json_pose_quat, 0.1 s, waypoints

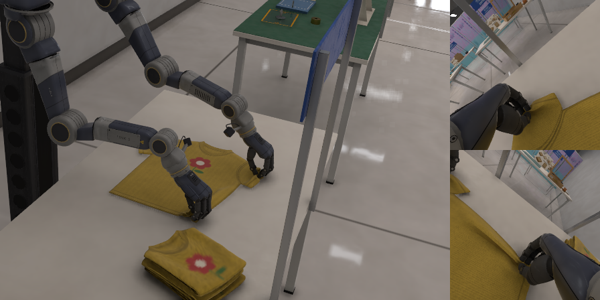R 618 -175 14, 0 0 -100, 100 0 0, 1, tips 16 41 122, 20 57 124, 4 57 124, -12 54 122, -27 56 109. L 698 124 15, 0 0 -100, -100 0 0, 0, tips 16 -43 121, 21 -57 124, 4 -57 124, -12 -57 122, -28 -58 109. Base. Camera 1145 -1489 1051, -29 82 -50, 91 39 11
{"right": {"position": [0.618, -0.175, 0.014], "rotation": [0.001, 0.707, 0.707, 0.000], "gripper": 0.001, "thumb": [0.016, 0.041, 0.122], "index": [0.020, 0.057, 0.124], "middle": [0.004, 0.057, 0.124], "ring": [-0.012, 0.054, 0.122], "little": [-0.027, 0.056, 0.109]}, "left": {"position": [0.698, 0.124, 0.015], "rotation": [0.000, -0.707, 0.707, -0.001], "gripper": 0.000, "thumb": [0.016, -0.043, 0.121], "index": [0.021, -0.057, 0.124], "middle": [0.004, -0.057, 0.124], "ring": [-0.012, -0.057, 0.122], "little": [-0.028, -0.058, 0.109]}, "base": [0.000, 0.000, 0.000]}

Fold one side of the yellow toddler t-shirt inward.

{"right": {"position": [0.616, -0.176, 0.013], "rotation": [0.000, 0.707, 0.707, -0.001], "gripper": 0.000, "thumb": [0.019, 0.068, 0.108], "index": [0.019, 0.040, 0.117], "middle": [0.004, 0.049, 0.120], "ring": [-0.012, 0.053, 0.122]}, "left": {"position": [0.695, 0.124, 0.012], "rotation": [-0.001, -0.707, 0.707, 0.000], "thumb": [0.020, -0.069, 0.107], "index": [0.020, -0.040, 0.117], "middle": [0.004, -0.049, 0.121], "ring": [-0.012, -0.054, 0.122], "little": [-0.028, -0.056, 0.109]}}
